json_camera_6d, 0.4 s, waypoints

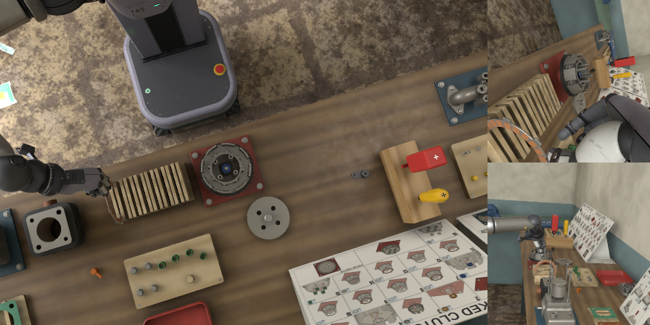R -319 62 967, 11 47 88, 95 -30 4, 5, tips 12 27 104, 13 52 105, 5 36 62, -8 34 55. Base. Camera 1122, 0 -11 -99
{"arm": {"position": [-0.319, 0.062, 0.967], "rotation": [-0.279, -0.833, 0.478, 0.954, -0.297, 0.038], "gripper": 0.005, "thumb": [0.012, 0.027, 0.104], "index": [0.013, 0.052, 0.105], "middle": [0.005, 0.036, 0.062], "ring": [-0.008, 0.034, 0.055]}, "base": [0.000, 0.000, 0.000]}

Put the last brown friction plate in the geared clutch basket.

{"arm": {"position": [-0.319, 0.068, 1.001], "rotation": [-0.279, -0.833, 0.478, 0.954, -0.297, 0.039], "gripper": 0.005, "thumb": [0.012, 0.027, 0.104], "index": [0.013, 0.052, 0.105], "middle": [0.005, 0.036, 0.062], "ring": [-0.008, 0.034, 0.054]}, "base": [0.000, 0.000, 0.000]}
